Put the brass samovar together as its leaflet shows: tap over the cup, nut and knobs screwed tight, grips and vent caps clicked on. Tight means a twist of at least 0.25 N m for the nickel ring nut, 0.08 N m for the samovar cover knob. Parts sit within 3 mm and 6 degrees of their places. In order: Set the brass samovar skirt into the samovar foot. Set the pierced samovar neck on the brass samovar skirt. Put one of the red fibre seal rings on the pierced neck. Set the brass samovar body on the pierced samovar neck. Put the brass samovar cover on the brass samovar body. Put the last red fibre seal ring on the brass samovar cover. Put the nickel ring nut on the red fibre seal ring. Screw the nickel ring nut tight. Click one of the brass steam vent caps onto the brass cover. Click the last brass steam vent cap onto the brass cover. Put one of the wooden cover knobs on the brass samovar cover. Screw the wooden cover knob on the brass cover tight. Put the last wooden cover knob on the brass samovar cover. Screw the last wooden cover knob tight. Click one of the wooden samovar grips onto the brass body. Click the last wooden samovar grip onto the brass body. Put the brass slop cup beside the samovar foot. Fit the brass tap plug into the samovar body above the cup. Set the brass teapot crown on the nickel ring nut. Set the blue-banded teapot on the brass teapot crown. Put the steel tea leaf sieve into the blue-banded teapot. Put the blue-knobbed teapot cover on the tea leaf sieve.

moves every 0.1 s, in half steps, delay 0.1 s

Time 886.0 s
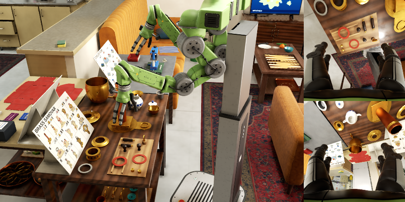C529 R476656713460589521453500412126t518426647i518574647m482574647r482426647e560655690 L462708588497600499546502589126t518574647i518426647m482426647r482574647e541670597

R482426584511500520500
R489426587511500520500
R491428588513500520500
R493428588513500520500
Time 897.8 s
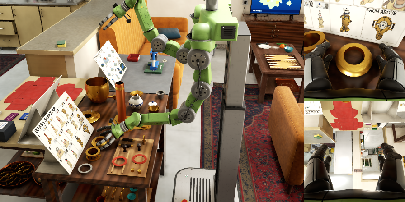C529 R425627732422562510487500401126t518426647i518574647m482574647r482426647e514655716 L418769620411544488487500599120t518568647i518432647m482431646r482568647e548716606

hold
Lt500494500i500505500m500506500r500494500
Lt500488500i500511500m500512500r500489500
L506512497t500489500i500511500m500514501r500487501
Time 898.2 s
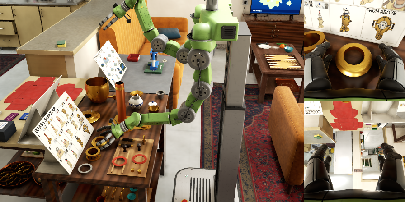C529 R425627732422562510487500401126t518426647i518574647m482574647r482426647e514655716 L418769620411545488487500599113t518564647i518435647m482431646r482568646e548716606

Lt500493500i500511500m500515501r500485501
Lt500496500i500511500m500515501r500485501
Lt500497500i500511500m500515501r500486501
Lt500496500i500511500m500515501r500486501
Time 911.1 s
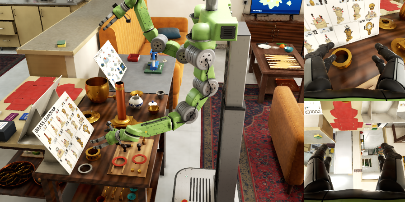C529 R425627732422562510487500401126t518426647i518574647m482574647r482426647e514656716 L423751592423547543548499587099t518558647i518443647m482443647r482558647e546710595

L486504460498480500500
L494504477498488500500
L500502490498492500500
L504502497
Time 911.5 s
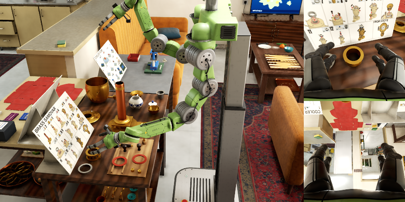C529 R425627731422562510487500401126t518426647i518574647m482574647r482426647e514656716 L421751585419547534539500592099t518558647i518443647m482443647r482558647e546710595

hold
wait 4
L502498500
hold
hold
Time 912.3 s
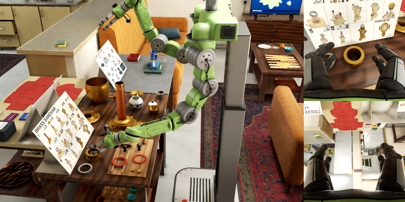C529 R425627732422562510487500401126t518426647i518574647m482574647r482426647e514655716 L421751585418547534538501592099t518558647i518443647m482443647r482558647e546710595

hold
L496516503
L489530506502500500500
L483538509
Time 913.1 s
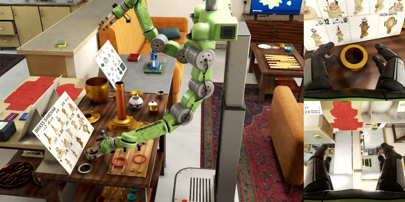C529 R425627731422562510487500401126t518426647i518574647m482574647r482426647e514655716 L414763588419547534539500592098t518557647i518443647m482443647r482557647e539710593

L495520505t500488500i500511500m500512500r500489500
Li500511500m500512500r500489500
Li500511500m500512500r500489500
Lt500497500i500511500m500512500r500489500
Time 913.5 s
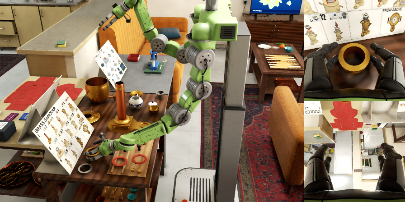C529 R425627732422562510487500401126t518426647i518574647m482574647r482426647e514656716 L413765588419547534539500592074t518545647i518455647m482457647r482545647e537710593

L504500499t500496500i500512500m500511500r500488500
Lt500494500i500505500m500499500r500500499
Lt500491500i500505500r500501500
Lt500499499i500503499m500504499r500496499
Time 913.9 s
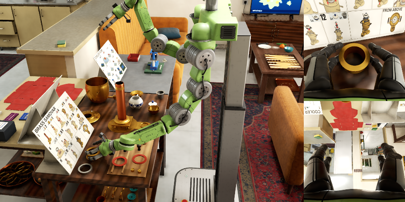C529 R425627732422562510487500401126t518426647i518574647m482574647r482426647e514656716 L413765588419547534538500592058t518538647i518465647m482459647r482542647e537710593

Lt500497499i500511498m500513498r500487499
Lt500492498i500518496m500522496r500479497
Lt500487498i500521495m500526495r500474495
L504498501t500490498i500514496
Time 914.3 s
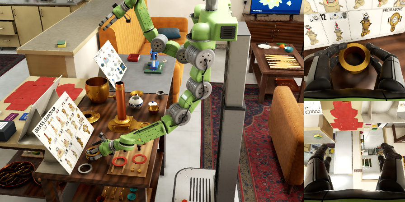C529 R425627732422562510487500401126t518426647i518574647m482574647r482426647e514655716 L413765588419547534539500592032t518529645i518482643m482462646r482540647e537710593

Lt500496499i500505498m500524495r500476495
Lt500507502i500481505m500507500r500492500
Lm500508500r500491500
Lm500509500r500489500
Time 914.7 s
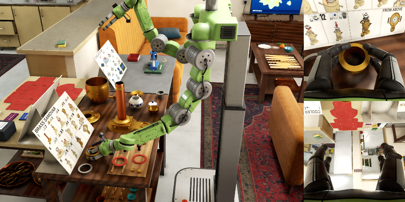C529 R425627731422562510487500401126t518426647i518574647m482574647r482426647e514655716 L413765588419547534539500592042t518531646i518474646m482461647r482540647e537710593

L502498500m500511500r500487500
Lm500513499r500486499
Lm500514499r500485498
Lm500516498r500484498
Lm500517498r500483497
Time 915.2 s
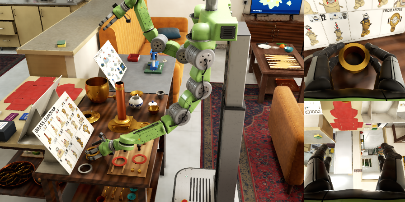C529 R425627732422562510487500401126t518426647i518574647m482574647r482426647e514655716 L413765588419547534539500592049t518533647i518468647m482460648r482539648e536710593

L504488501m500518497r500482497
L504472501m500519497r500480496
L507456503500502500500m500521496r500479496
L510446511500506500500m500522496r500478496
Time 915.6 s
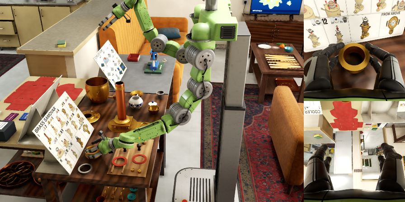C529 R425627731422562510487500401126t518426647i518574647m482574647r482426647e514655716 L413760589419547534539500592049t518533647i518468647m482460647r482539647e538710593

L516436526500514500500m500523495r500478495
L525426547500526500500m500524495r500476495
L532418562500534500500m500526494r500475494
L533410570500538498500m500527494r500474494
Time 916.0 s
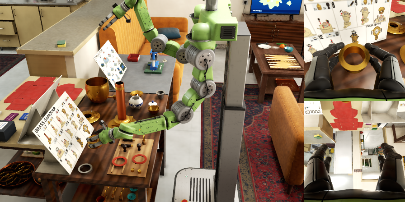C529 R425627731422562510487500401126t518426647i518574647m482574647r482426647e514655716 L417744598426548547554500584049t518533647i518468647m482461647r482539647e541707595

L535408571500540498500m500528493r500473493
L536408573500540498500m500529493r500472493
L536406573500540500500m500530493
L538408573500542500500m500531492r500470492
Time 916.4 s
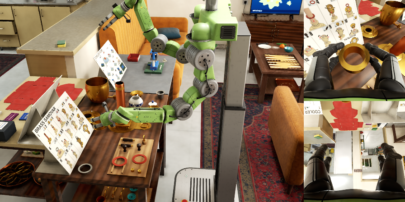C529 R425627732422562510487500401126t518426647i518574647m482574647r482426647e514655716 L424725615442549565575500566049t518533647i518468647m482461647r482539647e539703595

L538406573500542498500m500532492r500469492
L536408573500540498500m500533491r500468491
L536406575500540498500m500534491r500467491
L536406575502542498500m500535490r500467490
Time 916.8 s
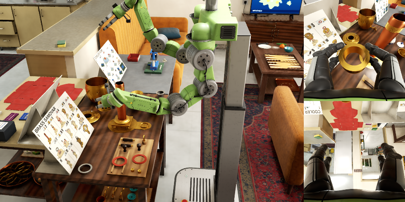C529 R425627732422562510487500401126t518426647i518574647m482574647r482426647e514656716 L431705631464551578591500542049t518533647i518468647m482461647r482538647e531695596

L538408575502542498500m500536489r500466490
L539412579500542498500m500537489r500465489
L541428585502542500500m500538488r500464489
L547450592504542499500m500539488r500463488
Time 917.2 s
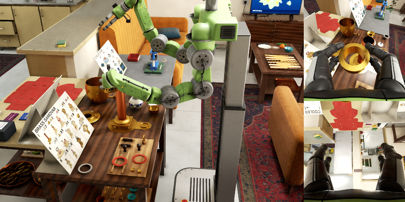C529 R425627732422562510487500401126t518426647i518574647m482574647r482426647e514655716 L439686649489551585599499513049t518533647i518468647m482461647r482538647e522685599

L546476588506540499500m500539487r500462488
L540496577506532501500m500540487r500461487
L531510556506522501500m500541487
L522510535504514501500m500541486r500460487
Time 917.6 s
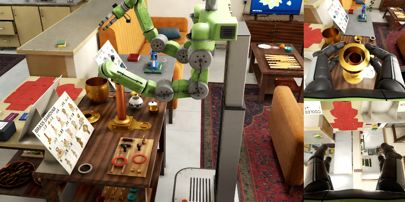C529 R425628732422562510487500401126t518426647i518574647m482574647r482426647e514656716 L447684666510548587599500489049t518533647i518468647m482461647r482538647e518681605

L515506516m500542486r500459487
L509504503502502500500m500543486r500459486
Lr500458486
L506502497r500457486
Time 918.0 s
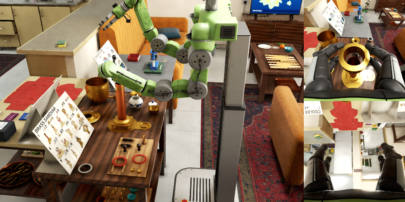C529 R425627732422562510487500401126t518426647i518574647m482574647r482426647e514655716 L448685668512547588599500486049t518533647i518468647m482461647r482538647e517682606

hold
hold
L506512497498500500500
L505524495496500503500
L505526495
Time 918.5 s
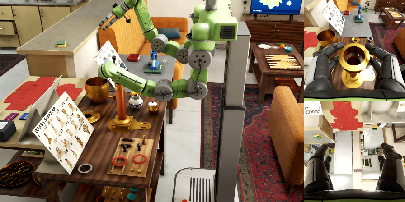C529 R425627732422562510487500401126t518426647i518574647m482574647r482426647e514655716 L447687668512548587599500486049t518533647i518468647m482461647r482538647e518683606

L506524497498500500500
L504524497
L504524499
L506528499
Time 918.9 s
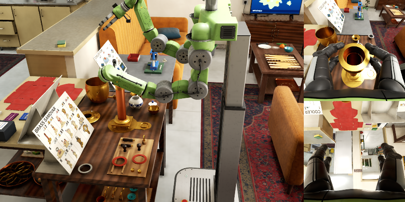C529 R425627732422562510487500401126t518426647i518574647m482574647r482426647e514655716 L447693668512549586599500486049t518533647i518468647m482461647r482538647e518684606

L508538499
L506554497
L506568497
L506576497
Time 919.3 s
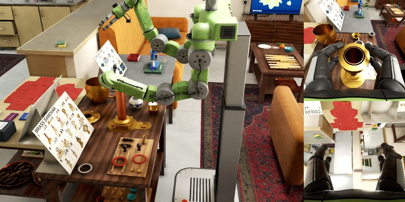C529 R425627732422562510487500401126t518426647i518574647m482574647r482426647e514655716 L447704668512549586599500486049t518533647i518468647m482461647r482538647e520689606

L506578497
L506578497
L506576497
L506574499
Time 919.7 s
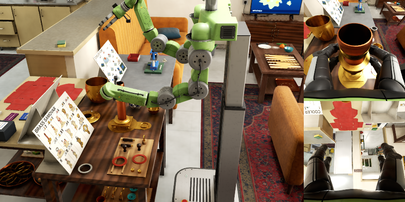C529 R425627732422562510487500401126t518426647i518574647m482574647r482426647e514655716 L447721668512549586599500486049t518533647i518468647m482461647r482538647e521694606

L506576499
L506576497
L508574497
L508570497
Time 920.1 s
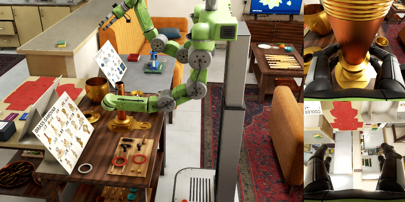C529 R425627732422562510487500401126t518426647i518574647m482574647r482426647e514655716 L447737668513549587599500486049t518533647i518468647m482461647r482538647e521698606

L508566497
L506554497
L506538499
L508524499
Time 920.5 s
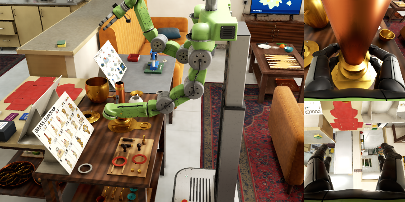C529 R425627732422562510487500401126t518426647i518574647m482574647r482426647e514655716 L447750668512549587599500486049t518533647i518468647m482461647r482538647e519700606

L508516499
L506508497
hold
hold
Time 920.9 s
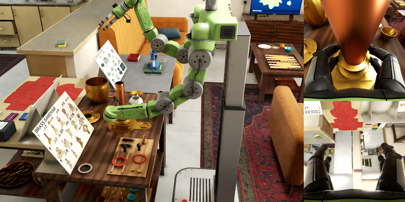C529 R425627732422562510487500401126t518426647i518574647m482574647r482426647e514655716 L447752667512549586599500486049t518533647i518468647m482461647r482538647e519700606

hold
Lt500507500i500492500m500537489r500464489
Lt500513500i500486500m500531491r500469491
L508496499t500517500i500482499m500525494r500476494
Lt500515500i500484500m500519497r500482497
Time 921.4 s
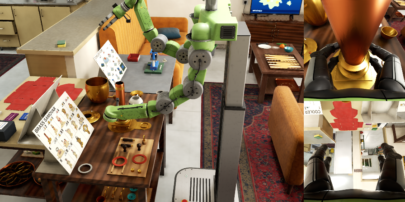C529 R425627732422562510487500401126t518426647i518574647m482574647r482426647e514655716 L447752668512549586599500486074t518545647i518456647m482461647r482538647e519700606

Lt500510500m500516498r500485498
Lm500513499r500488499
Lm500510499r500491500
L505498495m500508500r500494500
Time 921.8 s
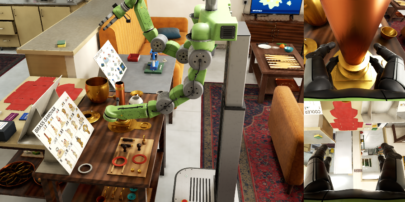C529 R425627732422562510487500401126t518426647i518574647m482574647r482426647e514655716 L447752668512549586599500486094t518555647i518446647m482460647r482539647e519700606

L504486485m500505500r500497500e460486500
L502470473m500502500r500499500e463486494
L499452458m500500499r500502500e462482488
L497440444500502502500m500497500r500505500
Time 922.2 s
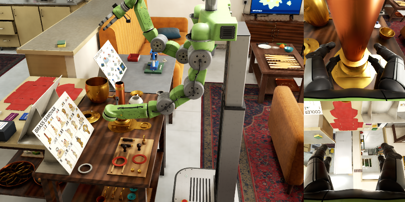C529 R425628732422562510487500401126t518426647i518574647m482574647r482426647e514655716 L447746662512549586599500486094t518555647i518446647m482459648r482541648e520701604

L498444436495512509500m500494500r500507500
L502458435487524518500t500496500i500504500m500493500r500507499
L505476441478538530500t500501500i500498500m500487499r500512499
L512494446472550539500m500489499r500510499
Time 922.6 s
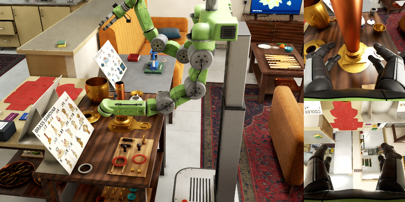C529 R425627731422562510487500401126t518426647i518574647m482574647r482426647e514656716 L446737649517559579595512470091t518554647i518447647m482451647r482549647e517696601

R506502501 L514502447468556543500t500503500
L514504447467556546500
L516504447465558546500t500501500
L518504447466558544500r500501500
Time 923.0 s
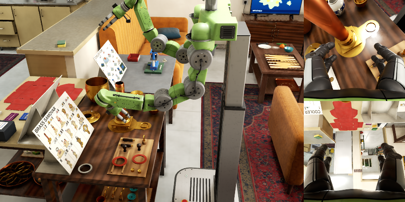C529 R425628732422562510487500401126t518426647i518574647m482574647r482426647e514656716 L448738636521582553567527431097t518557647i518444647m482444647r482556647e517694602

L518506447466560540500
L516508445465562536500
L514508445466564528500
L516508445465568520500
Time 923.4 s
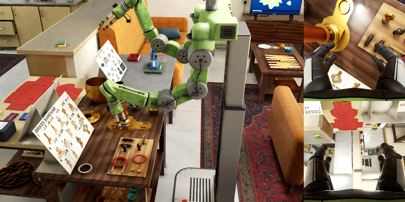C529 R425627732422562510487500401126t518426647i518574647m482574647r482426647e514656716 L450740624514597522522519404097t518557647i518444647m482444647r482557647e522696605

L516508447461570512500
L516508447460568504500
L516508447459568498500
L518508445456570493500
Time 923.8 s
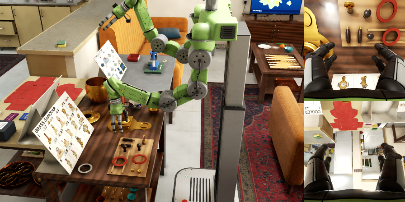C529 R425627732422562510487500401126t518426647i518574647m482574647r482426647e514656716 L452742612511599489472492404097t518557647i518444647m482444647r482557647e524699608

L518506445456568489500
L518506445456568489500
L515508443453568485500
L512512446455564481500
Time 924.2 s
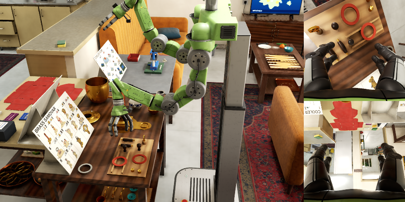C529 R425627732422562510487500401126t518426647i518574647m482574647r482426647e514656716 L454744599505589454429471436097t518557647i518444647m482444647r482557647e528708610

L509516452454562477500
L507520452453560473500
L503524453452556467500
L499528454452550465500
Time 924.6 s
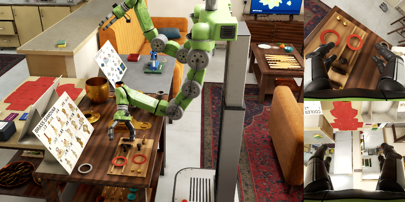C529 R425627732422562510487500401126t518426647i518574647m482574647r482426647e514656716 L454747587496569427404477483097t518557647i518444647m482444647r482557647e535714610

L498528462459542468500
L499524470465534471500
L501518480475524480500
L502512488484514488500
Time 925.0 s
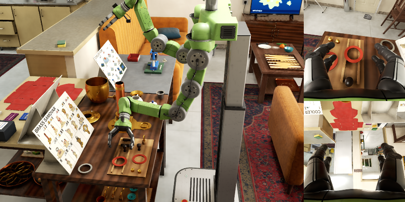C529 R425628732422562510487500401126t518426647i518574647m482574647r482426647e514656716 L453752580490550414401497510097t518557647i518444647m482444647r482557647e538715610

L503506493491506495500
hold
L504502499500502500500
hold
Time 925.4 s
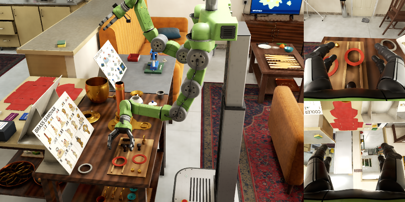C529 R425627732422562510487500401126t518426647i518574647m482574647r482426647e514656716 L453752579488547413401500513097t518557647i518444647m482444647r482557647e538716610

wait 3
L504502499
L504504497
hold
hold
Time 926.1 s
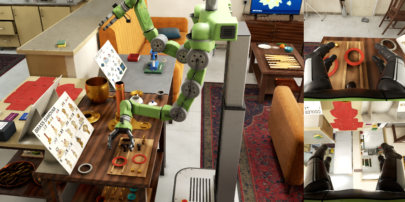C529 R425627732422562510487500401126t518426647i518574647m482574647r482426647e514656716 L453753579488547413401500514097t518557647i518444647m482444647r482557647e538716610

L504500499
hold
L503508495
L502522488
L501534480
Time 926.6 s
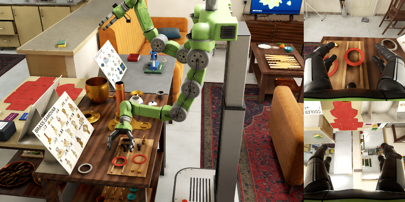C529 R425627732422562510487500401126t518426647i518574647m482574647r482426647e514656716 L453755578488547413401500513097t518557647i518444647m482444647r482557647e538716610

L498538476
L499538478
L501536480
L503530481t500494500i500504500m500506500r500495500
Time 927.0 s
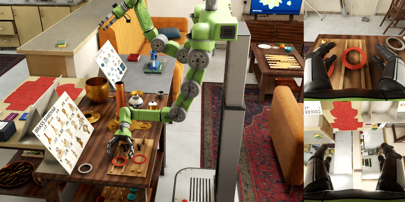C529 R425628732422562510487500401126t518426647i518574647m482574647r482426647e514656716 L452763573489547413401500513097t518557647i518444647m482444647r482557647e537716609

L502522486t500488500i500510500m500511500r500489500
L503514491t500489500i500511500m500512500r500488500
L503508495t500493500i500511500m500512500r500488500
Lt500496500i500511500m500511500r500489500
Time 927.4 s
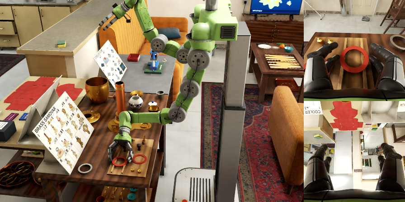C529 R425627732422562510487500401126t518426647i518574647m482574647r482426647e514656716 L452766571488547413401500513074t518545647i518455647m482454647r482547647e536716608

L504500499t500496500i500504500m500499500r500501500
Lt500494500i500505500m500499500r500501500
Lt500501500i500501500m500501500r500499500
Lt500499500i500506499m500508500r500492500
